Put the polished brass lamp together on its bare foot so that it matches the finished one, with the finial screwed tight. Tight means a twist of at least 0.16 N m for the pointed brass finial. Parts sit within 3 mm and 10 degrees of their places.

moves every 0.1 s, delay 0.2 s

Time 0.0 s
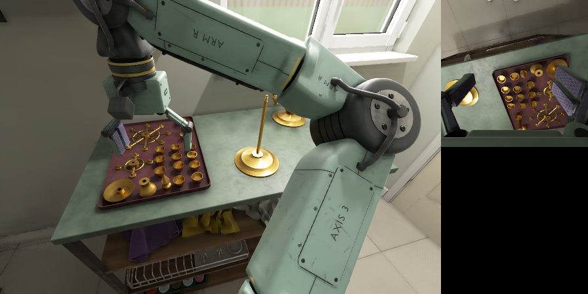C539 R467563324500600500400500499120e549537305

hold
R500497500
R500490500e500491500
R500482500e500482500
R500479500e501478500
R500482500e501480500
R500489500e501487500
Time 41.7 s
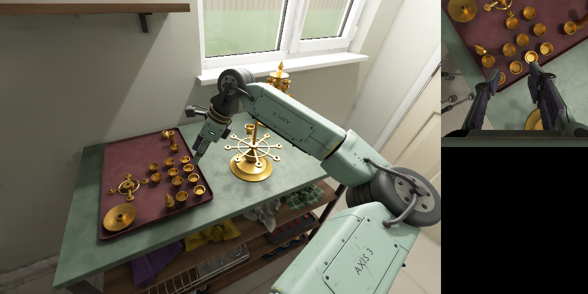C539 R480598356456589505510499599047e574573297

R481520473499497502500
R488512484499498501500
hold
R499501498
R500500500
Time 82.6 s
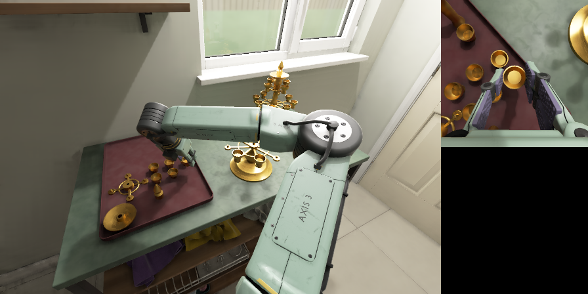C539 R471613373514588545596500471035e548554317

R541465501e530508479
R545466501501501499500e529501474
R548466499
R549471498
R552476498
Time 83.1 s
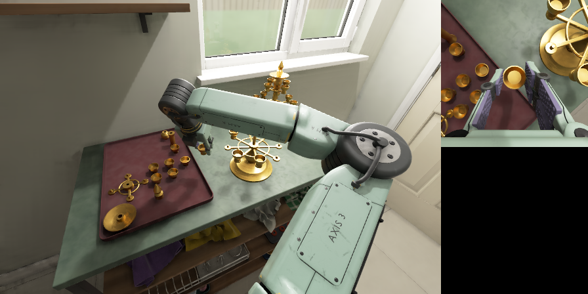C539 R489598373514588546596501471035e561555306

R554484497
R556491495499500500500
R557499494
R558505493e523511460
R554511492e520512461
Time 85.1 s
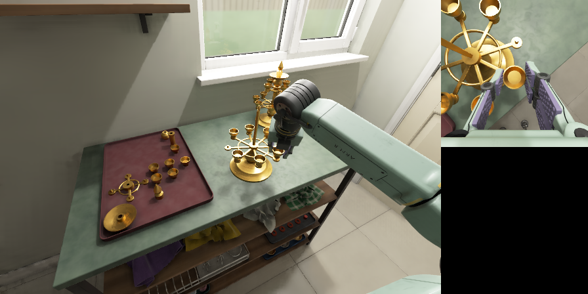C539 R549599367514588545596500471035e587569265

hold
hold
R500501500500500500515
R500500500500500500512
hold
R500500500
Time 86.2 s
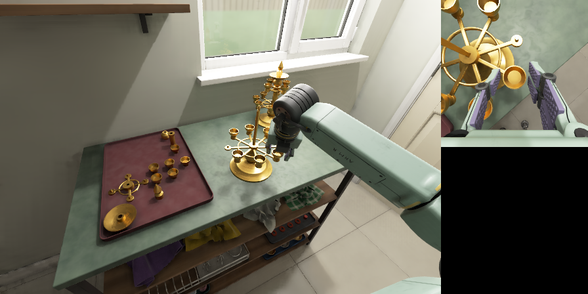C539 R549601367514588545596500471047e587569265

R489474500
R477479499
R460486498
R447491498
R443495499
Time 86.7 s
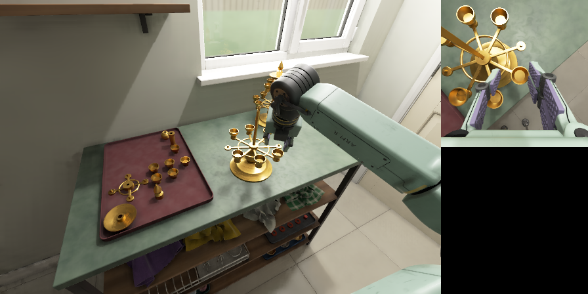C539 R544590367514588545596500471047e585563268

R442498499
R442501499
R442504499
R443509500e473491537
R443513500e471496539
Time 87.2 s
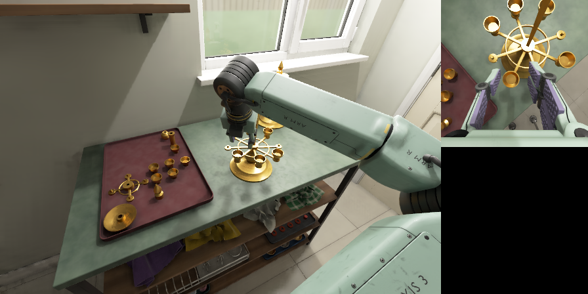C539 R514587366514588545596500470047e575553284

R446516501e470509543
R445520502501499500500e467512543
R447524503e464508538
R448525503
R449526502500499501500
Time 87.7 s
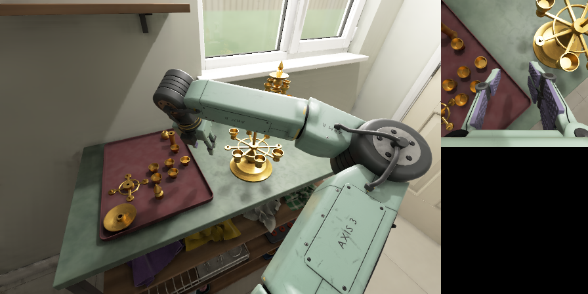C539 R484595367514588545596500471047e559552306

R455524503500498501500
R464521502
R478513502
R491505501
hold
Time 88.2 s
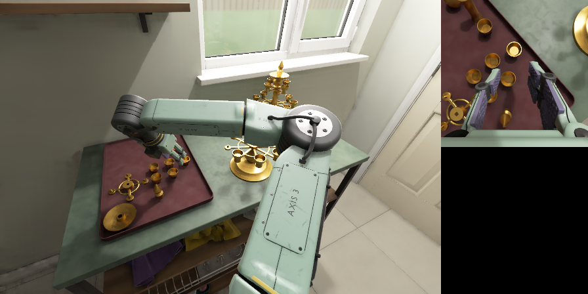C539 R459607368514588546596500472047e539554322

hold
hold
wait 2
R501500500
hold
hold
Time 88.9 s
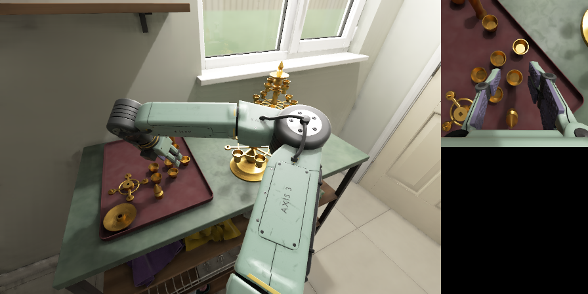C539 R457609369513588546596500472047e538555323

hold
R499503499
R499506499
R500513499
R500519499
R500522500
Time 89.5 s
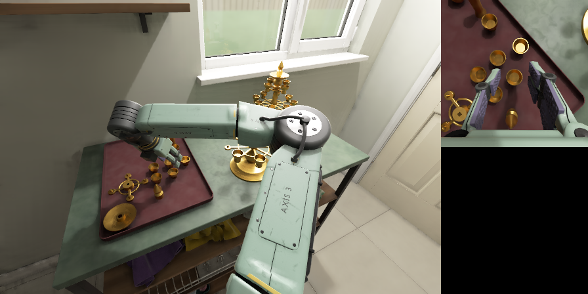C539 R457610369513588546596500472047e538555323

R500522500
R500522500
R500521500
R500513500
hold
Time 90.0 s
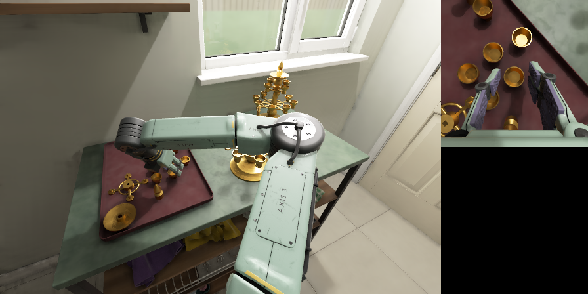C539 R457621368513588546596500472047e538560325

hold
R500500500
R500500500501500500481
hold
hold
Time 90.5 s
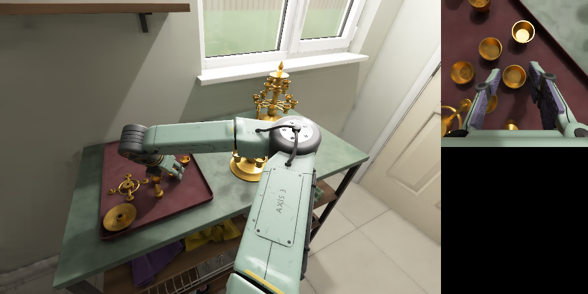C539 R457625368513588546596500472047e538562325

hold
hold
hold
R500498500
R500489500500500500490
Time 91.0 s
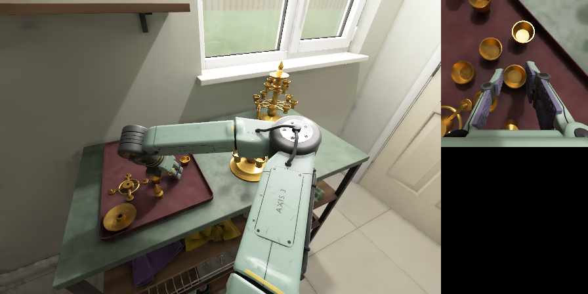C539 R457624368513588547596500473036e538562325

R500478500
R500474500
R500476500
R500486500
hold
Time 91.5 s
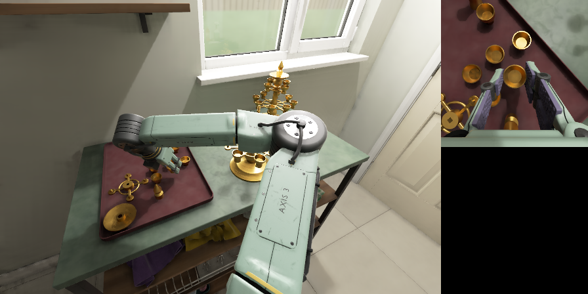C539 R457615368513588547596500473036e538557323

hold
hold
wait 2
R512492498
R526484497
R539476496
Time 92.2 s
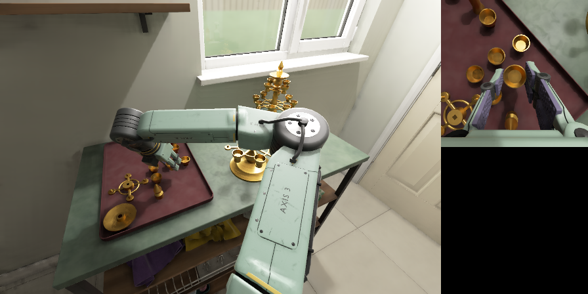C539 R457613368513587547596500473036e538557323

R546472495
R549471495e540496468
R550471495499499499500e537499467
R550473496
R552473497
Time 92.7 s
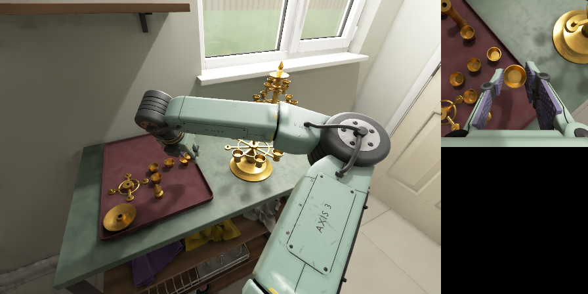C539 R477601366512587547596501473036e556553310

R553476498
R554478500
R555482502
R555486505
R555491508
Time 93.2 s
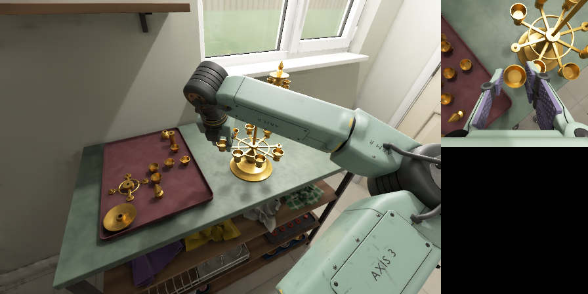C539 R508586364512588547597500474036e575555287

R557496512
R555503517e513518483
R551510521500501500500
R547517527500502499500
R540521530501502499500
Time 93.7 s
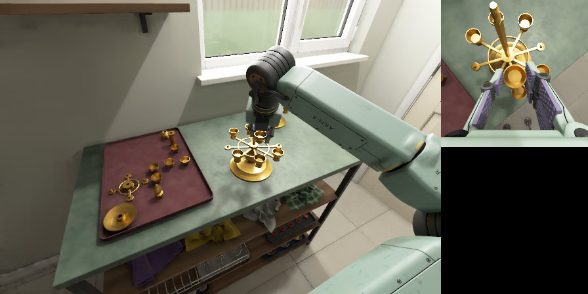C539 R534584369512588546597500474036e582562277

R530522528
R520518521501501500500
R510510512
hold
hold
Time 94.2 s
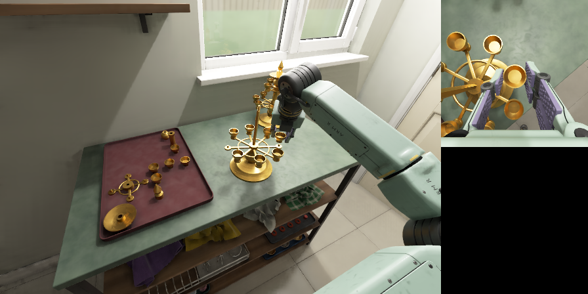C539 R555595383513588546596501471036e583570278

hold
hold
hold
R499500500
hold
R499500500
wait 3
R500505500
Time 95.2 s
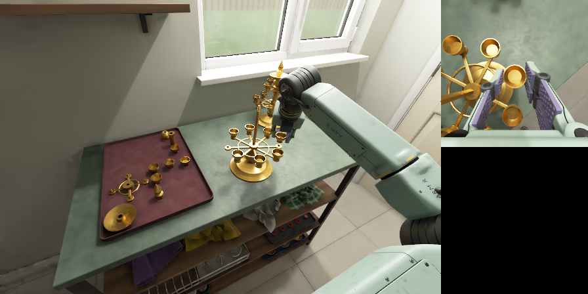C539 R555595384513588546596500471036e583570278

R500511500
R501514500
R501512500
R500507500
hold
hold
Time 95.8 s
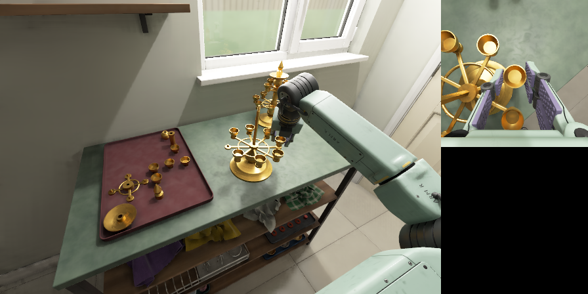C539 R555600384514587546596500471036e584572277

R500500500500500500514
R500500500500500500511
hold
hold
R500498500
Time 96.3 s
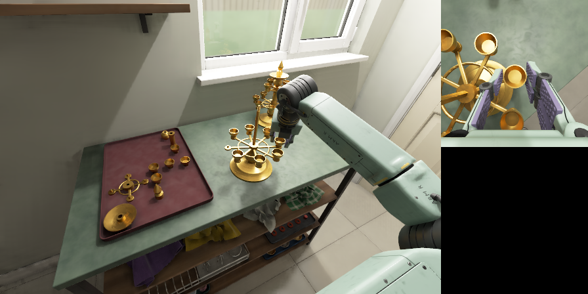C539 R555600384514587547596500471042e584573277

R500488499
R498478497
R491474489499501500500
R482477480499502500500
R472480472500504500500
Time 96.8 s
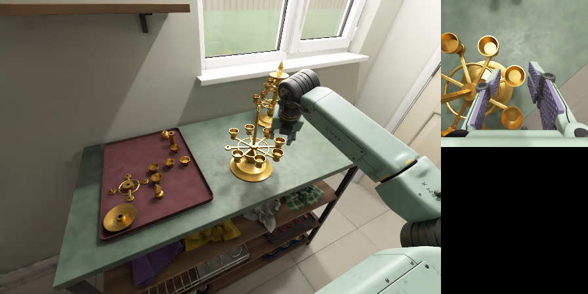C539 R554594383514588546596500471047e583569277

R463485470499505500500
R454489475499505500500
R448493483499505500500
R446498491499505500500e483485528
R445502498499506500500
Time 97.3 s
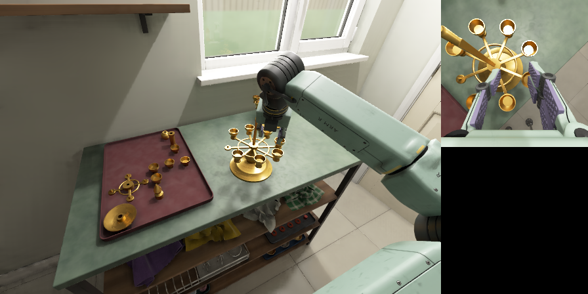C539 R538586370517588545594500465047e582561277

R447508504500506501500
R448513508500505501500
R448518511500505500500
R451521512500505500500
R453524513500505500500
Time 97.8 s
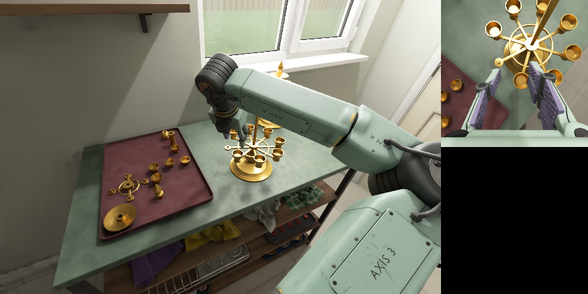C539 R509588370521588542589500455047e569553295

R455528515500504501500
R456530516501504500500
R458531516501504500500
R459531516501504500500
R460532516501504501500
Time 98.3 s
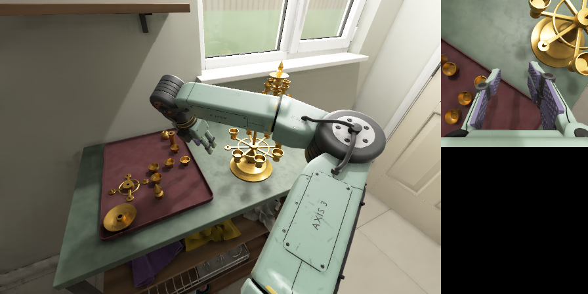C539 R485602378526588540585499447047e550553314

R468527514501503501500
R478520510500502500500
R489510505500501500500
R496504501
R500500500
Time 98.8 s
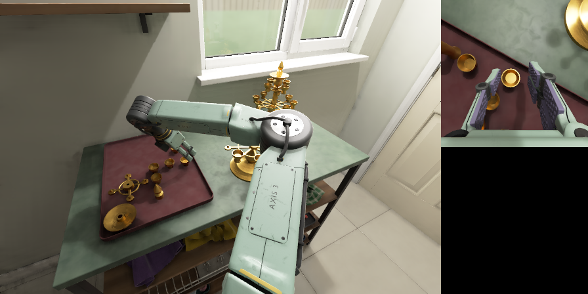C539 R466616385529588538581499441047e532559327

hold
hold
hold
R500506500
R500512500
R500513500
